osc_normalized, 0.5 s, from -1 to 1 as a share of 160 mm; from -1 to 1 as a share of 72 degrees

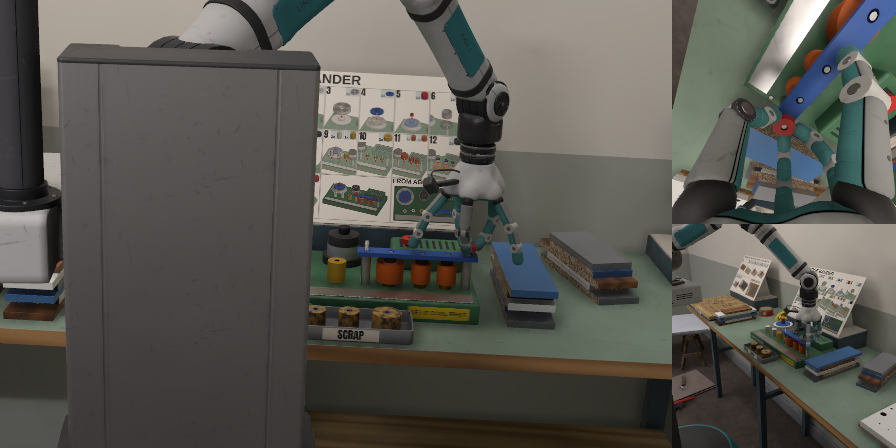R 457 -466 82, 0 0 -100, 90 -44 0, 22, tips 0 -19 144, 89 -29 145, 12 15 145, -11 15 145, -89 -29 145. Base. Camera -1178 -19 646, 94 -12 -31, -11 -99 5

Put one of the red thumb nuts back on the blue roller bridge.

[-0.002, 0.001, 0.005, -0.001, 0.002, -0.772, 0.91, 0.000, 0.000, 0.000, 0.000, 0.000, 0.000, 0.000, 0.000, 0.000, -0.007, -0.002, 0.003, 0.000, 0.000, 0.000, 0.000, 0.000, 0.000]
